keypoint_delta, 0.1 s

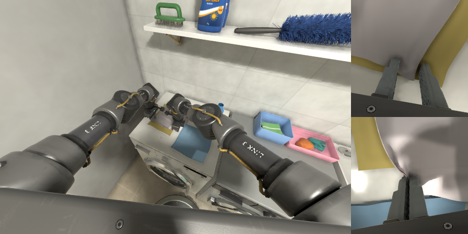R 13 694 467, -2 100 5, 33 -4 94, 3. L -166 691 562, 1 100 4, -44 4 -90, 29. Base. Head 5 50. Camera 1008, 0 76 64, 100 0 0

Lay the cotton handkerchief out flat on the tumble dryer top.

R501501502501500505498501496 L498501497498501496502500505 B500500500
